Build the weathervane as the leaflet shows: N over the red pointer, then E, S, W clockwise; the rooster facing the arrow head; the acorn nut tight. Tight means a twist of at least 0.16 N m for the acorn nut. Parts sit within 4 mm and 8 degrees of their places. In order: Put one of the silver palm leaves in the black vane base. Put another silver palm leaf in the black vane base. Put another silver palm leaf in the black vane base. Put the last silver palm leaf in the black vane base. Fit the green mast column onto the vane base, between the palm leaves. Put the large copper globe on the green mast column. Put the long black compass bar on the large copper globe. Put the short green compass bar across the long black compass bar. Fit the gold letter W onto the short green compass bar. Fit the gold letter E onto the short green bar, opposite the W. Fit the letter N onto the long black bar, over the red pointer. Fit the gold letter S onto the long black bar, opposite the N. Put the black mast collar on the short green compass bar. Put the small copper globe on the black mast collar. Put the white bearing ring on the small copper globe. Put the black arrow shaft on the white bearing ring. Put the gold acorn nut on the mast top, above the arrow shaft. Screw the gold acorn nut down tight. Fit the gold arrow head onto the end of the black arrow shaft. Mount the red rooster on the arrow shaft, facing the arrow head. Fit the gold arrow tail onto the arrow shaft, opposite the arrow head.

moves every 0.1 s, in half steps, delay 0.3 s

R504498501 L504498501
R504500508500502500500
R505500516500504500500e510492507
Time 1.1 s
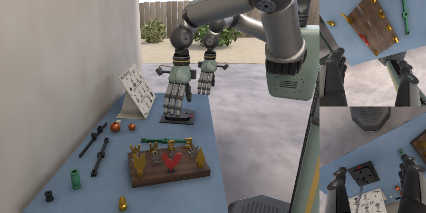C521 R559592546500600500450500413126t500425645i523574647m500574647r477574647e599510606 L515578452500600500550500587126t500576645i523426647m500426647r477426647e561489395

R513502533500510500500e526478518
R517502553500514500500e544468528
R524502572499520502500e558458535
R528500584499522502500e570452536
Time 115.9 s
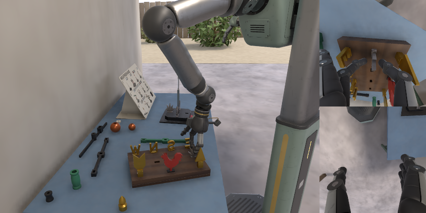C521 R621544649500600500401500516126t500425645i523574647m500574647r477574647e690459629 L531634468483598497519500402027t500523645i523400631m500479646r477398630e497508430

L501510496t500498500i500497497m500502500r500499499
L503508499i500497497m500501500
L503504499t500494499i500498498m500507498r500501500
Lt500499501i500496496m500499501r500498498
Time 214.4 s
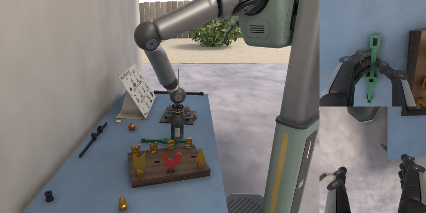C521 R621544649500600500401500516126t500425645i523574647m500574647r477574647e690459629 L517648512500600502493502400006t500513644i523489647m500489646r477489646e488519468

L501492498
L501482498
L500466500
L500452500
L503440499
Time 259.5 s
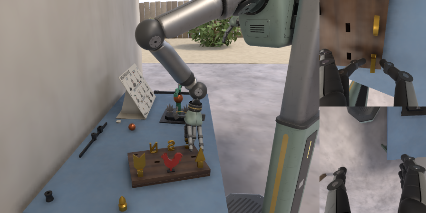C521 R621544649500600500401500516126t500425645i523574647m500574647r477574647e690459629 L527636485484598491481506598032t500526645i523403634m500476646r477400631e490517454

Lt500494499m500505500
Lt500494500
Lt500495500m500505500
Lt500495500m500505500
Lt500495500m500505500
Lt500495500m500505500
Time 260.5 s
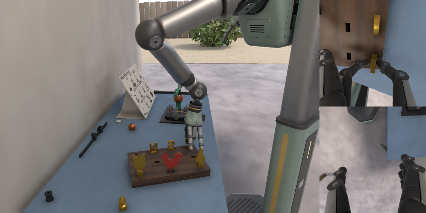C521 R621544649500600500401500516126t500425645i523574647m500574647r477574647e690459629 L527636485484598491481506598012t500516645i523402633m500486647r477400632e490517454

Lt500495498i500496497m500509496r500498498
Lt500489494i500499499m500519490r500501501
Lt500484491i500503502m500525486r500504504
Lt500484492i500507505m500524487r500506505
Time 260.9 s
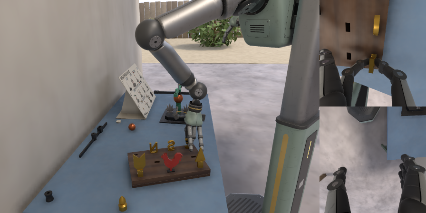C521 R621544649500600500401500516126t500425645i523574647m500574647r477574647e690459629 L527636485484598491481506598008t500513645i523402633m500488647r477400632e490517454

Li500506505r500507505
Li500507505r500506504
Li500507504r500505503
Li500505503r500505503
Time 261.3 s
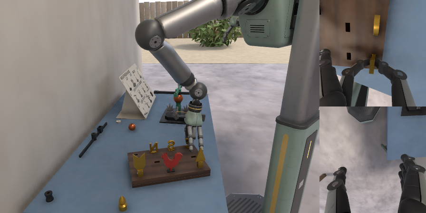C521 R621544649500600500401500516126t500425645i523574647m500574647r477574647e690459629 L527636485484598491481506598004t500512644i523405636m500490646r477405636e490517454

L501496498i500506503r500506504
L501490498i500507504r500506503
L501480498
L501466498i500505503
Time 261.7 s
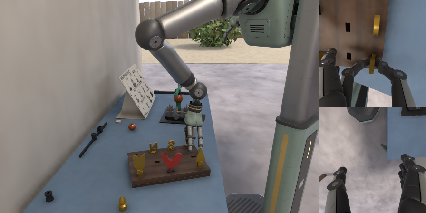C521 R621544649500600500401500516126t500425645i523574647m500574647r477574647e690459629 L527636485484598491481506598004t500512644i523413640m500490646r477412640e490517454

L500452500500502500500r500504502
L502438507500506500500
L498434518500512500500
L491442537501522498500
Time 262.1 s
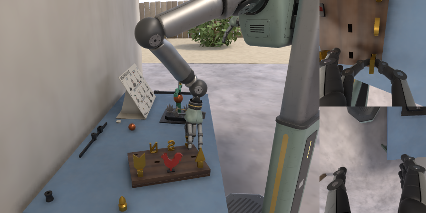C521 R621544649500600500401500516126t500425645i523574647m500574647r477574647e690459629 L527630485484598491481506598004t500512644i523420644m500490646r477418643e489514451

L485450550499532497500
L484456552498534499500
L484458552500532500500
L485458550501532498500
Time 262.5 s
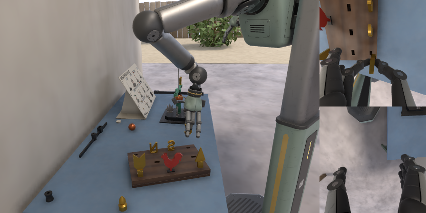C521 R621544649500600500401500517126t500425645i523574647m500574647r477574647e690459629 L526617491484598494494505600004t500512644i523421645m500490646r477421645e487509454

L485458550499534497500e489476536
L484458552498534499500e486474538
L486460552498534499500e488472538
L490466547498534499500e488466538
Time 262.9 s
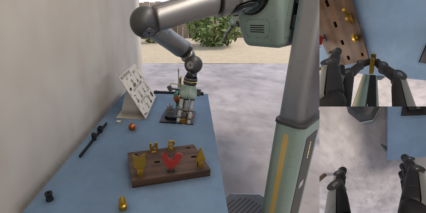C521 R621544649500600500401500516126t500425645i523574647m500574647r477574647e690460629 L522608503484599497519506598004t500512644i523421645m500490646r477421645e485505460

L491468543500534500500e491470535
L493470542500534500500e493474529
L496474539500534500500e494470532
L496476539500532500500e494468532
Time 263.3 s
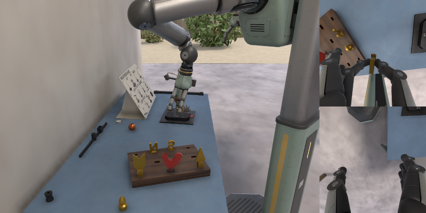C521 R621544649500600500401500517126t500425645i523574647m500574647r477574647e690459629 L519600514484599500544507590004t500512644i523421645m500490646r477421645e482498468

L497478537500534500500e499478525
L497478537500534500500
L495480536499532502500
L495480536499532502500
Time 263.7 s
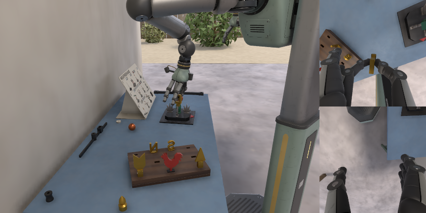C521 R621544649500600500401500516126t500425645i523574647m500574647r477574647e690459629 L518594523485599504565507575004t500512644i523421645m500490646r477421645e482493474

L494478538500534500500
L496476539500534500500
L497476537500534500500
L496478534499534502500
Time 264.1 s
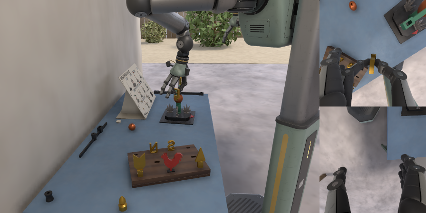C521 R621544649500600500401500516126t500425645i523574647m500574647r477574647e690459629 L517590532486599507582508556004t500512644i523421645m500490646r477421645e481490478

L496480534499534502500
L497482537500534500500
L501488538500532500500
L503494543502534501500
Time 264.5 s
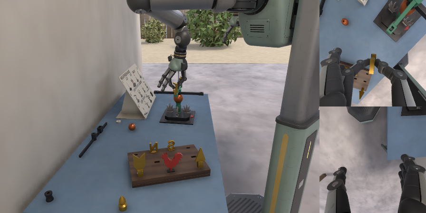C521 R621544649500600500401500516126t500425645i523574647m500574647r477574647e690459629 L516585540487599510594509533004t500512644i523421645m500490646r477421645e482487482

L507500546502534501500e504494535
L509506547500534500500
L509508545500532500500
L510508541500528500500
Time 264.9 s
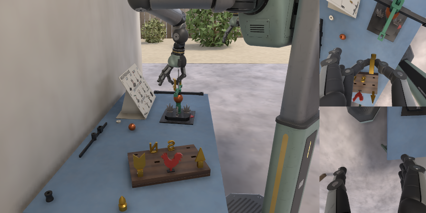C521 R621544649500600500401500516126t500425645i523574647m500574647r477574647e690460629 L516584550490599513599509508004t500512644i523421645m500490646r477421645e482486487

L510514535500522500500
L507522525502514501500
L503526516502508501500
L503520509
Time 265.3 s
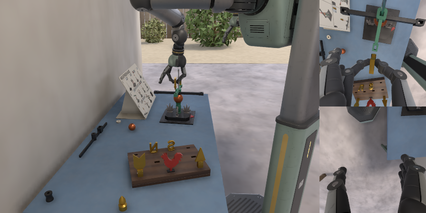C521 R621544649500600500401500516126t500425645i523574647m500574647r477574647e690460629 L518586560493599515598509485004t500512644i523421645m500490646r477421645e483487495

L503512503
hold
hold
hold
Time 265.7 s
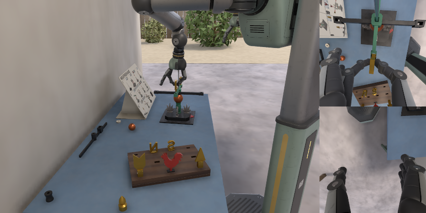C521 R621544649500600500401500516126t500425645i523574647m500574647r477574647e690460629 L519591564494599515598509480004t500512644i523421645m500490646r477421645e484490498

hold
hold
L499498496
hold
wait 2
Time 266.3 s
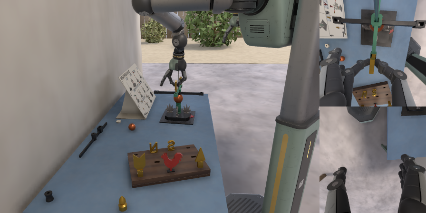C521 R621544649500600500401500516126t500425645i523574647m500574647r477574647e690460629 L519591564494599516598509480004t500512644i523421645m500490646r477421645e484490498

L499500497
L499504497
L499506497501500498500
L498506499
L498506499
L501504498
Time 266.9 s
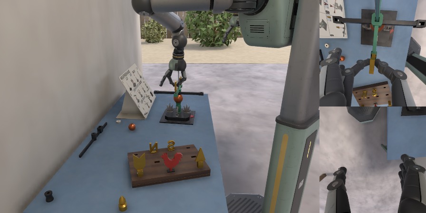C521 R621544649500600500401500516126t500425645i523574647m500574647r477574647e690460629 L519592564494599516598509480004t500512644i523421645m500490646r477421645e484491497

L501502496
L501502496
L501504496
hold
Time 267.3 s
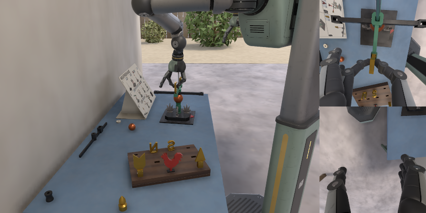C521 R621544649500600500401500516126t500425645i523574647m500574647r477574647e690460629 L518593564495599516598508480004t500512644i523421645m500490646r477421645e484491497

L499504497
L499504497
L501506496
L501508496
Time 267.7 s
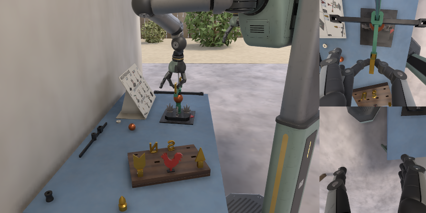C521 R621544649500600500401500516126t500425645i523574647m500574647r477574647e690460629 L518594564495599516598508480004t500512644i523421645m500490646r477421645e484492497

L501508498
L501504498
L501504498
L501506498
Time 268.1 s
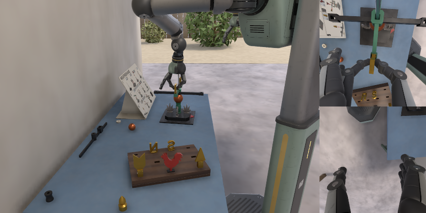C521 R621544649500600500401500516126t500425645i523574647m500574647r477574647e690460629 L518596563495599516598508480004t500512644i523421645m500490646r477421645e484493497

L501508498
L501508498
L499506497
hold
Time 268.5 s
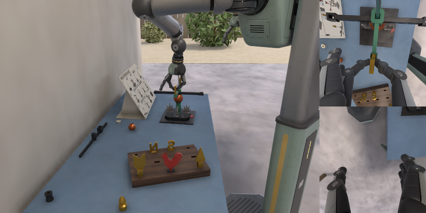C521 R621544649500600500401500516126t500425645i523574647m500574647r477574647e690460629 L518598564495599516598508480004t500512644i523421645m500490646r477421645e484494498

hold
L501500498
hold
hold
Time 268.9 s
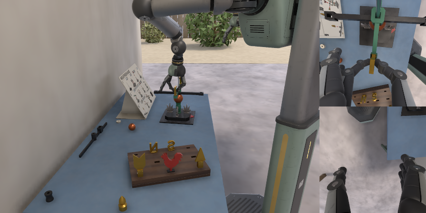C521 R621544649500600500401500516126t500425645i523574647m500574647r477574647e690460629 L518599564495599516598508480004t500512644i523421645m500490646r477421645e484495498

hold
hold
hold
Lt500489495m500517492r500501500
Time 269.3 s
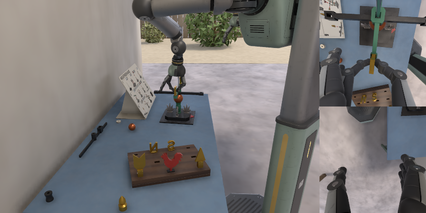C521 R621544649500600500401500516126t500425645i523574647m500574647r477574647e690460629 L518599564495599516598508480004t500512644i523421645m500490646r477421645e484495498

Lt500497499m500505498r500501500
Lt500501500m500499500r500499500
Lr500499500
Lt500501500
Lt500501500m500500499
Lt500503500m500497500
Lt500508500i500491495m500492500r500491495
Lt500512500i500484490m500489500r500487492
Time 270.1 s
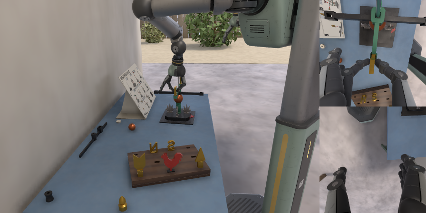C521 R621544649500600500401500516126t500425645i523574647m500574647r477574647e690460629 L518599564495599516598508480009t500514644i523421645m500488646r477421645e484495498

Li500484489m500490500r500486492
Li500486490r500487491
Li500491493r500489492
Li500494495r500495496
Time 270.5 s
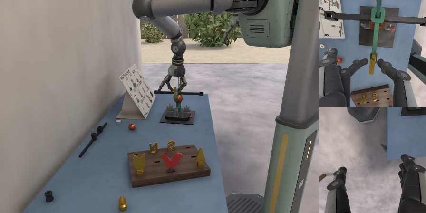C521 R621544649500600500401500516126t500425645i523574647m500574647r477574647e690460629 L518599564495599516598508480024t500522645i523410639m500480646r477412640e484495498

hold
Li500496497r500496496
hold
Li500497497r500497497
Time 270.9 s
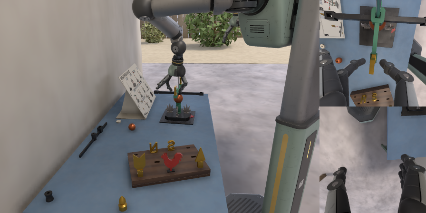C521 R621544649500600500401500516126t500425645i523574647m500574647r477574647e690460629 L518599564495599516598508480033t500526645i523401632m500475646r477401632e484495498

L501498496i500499499
L502490494
L500480494t500502500m500499500
L497464489499500497500
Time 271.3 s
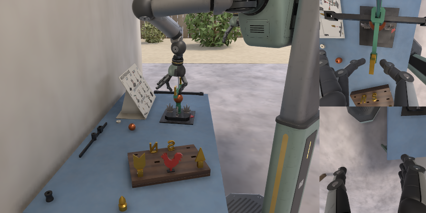C521 R621544649500600500401500516126t500425645i523574647m500574647r477574647e690460629 L518599564495599516598508480034t500526645i523397629m500475646r477401632e484495498

L495452482499498497500r500496496
L493452469499488497500
L490462459499478497500
L487482454496472499500
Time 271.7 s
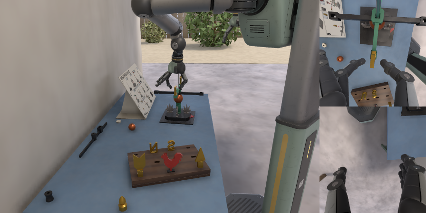C521 R621544649500600500401500516126t500425645i523574647m500574647r477574647e690460629 L518592562496599515598507480036t500528645i523397629m500474646r477400632e483491494

L487496454496468501500
L485504455496466501500e497496476
Re495496503 L485506455496466499500
L485506455498468499500e497500470
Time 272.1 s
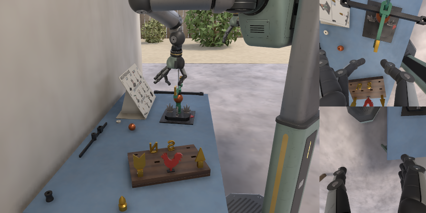C521 R621544649500600500401500517126t500425645i523574647m500574647r477574647e690460629 L515587552494599512600506500036t500528645i523397629m500474646r477400632e482488487

L485508453498468499500
L486502458498466499500
L486504456496466499500
L485502453496468499500
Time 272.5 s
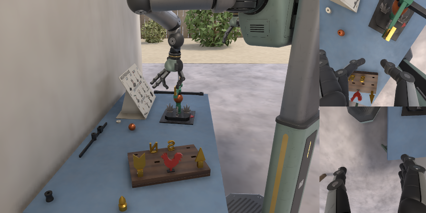C521 R621544649500600500401500516126t500425645i523574647m500574647r477574647e690459629 L511588543492599509597506525036t500528645i523397629m500474646r477400632e481488480

L485502453496468499500
L485506453496468499500
L487508454498466499500
L487508454498466499500
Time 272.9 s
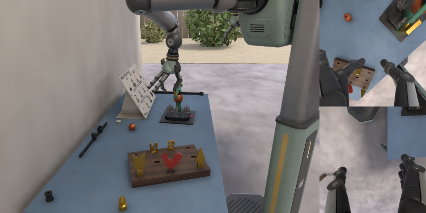C521 R621544649500600500401500516126t500425645i523574647m500574647r477574647e690459629 L508589533491600504587506548036t500528645i523397629m500474646r477400632e482489472

L487510454498468499500
L487514454499468497500
L485518453499468497500
L481522452498466499500
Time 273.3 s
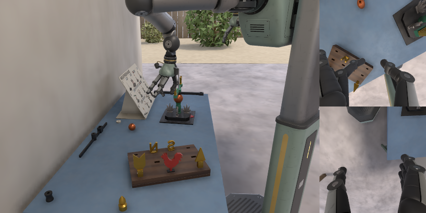C521 R621544649500600500401500516126t500425645i523574647m500574647r477574647e690459629 L505592523491600500572506569036t500528645i523397629m500474646r477400632e482490463

L481524452498466499500
L483524453499468497500
L483526453499468497500
L485528453500468500500
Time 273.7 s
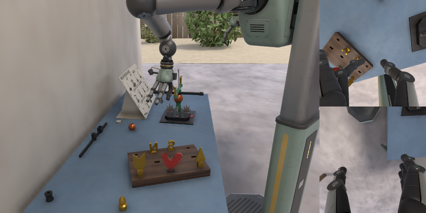C521 R621544649500600500401500516126t500425645i523574647m500574647r477574647e690459629 L501596515493600497555506583036t500528645i523397629m500474646r477400632e484492456

L484528451500466500500
L484526449501468498500
L482524450501468498500
L484526451498468499500
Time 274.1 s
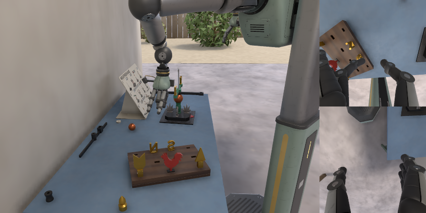C521 R621544649500600500401500516126t500425645i523574647m500574647r477574647e690459629 L497603503496600495530506595036t500528645i523397629m500474646r477400632e488494444

L483528453498466499500
L486528452501466498500
L484530449501468498500
L482536448501470498500
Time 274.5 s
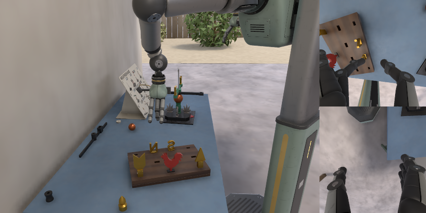C521 R621544649500600500401500516126t500425645i523574647m500574647r477574647e690459629 L493609492498600493505507600036t500528645i523397629m500474646r477400632e491494437

L484542451502474501500
L485546460502484501500
L489544469
L495532484500500500500
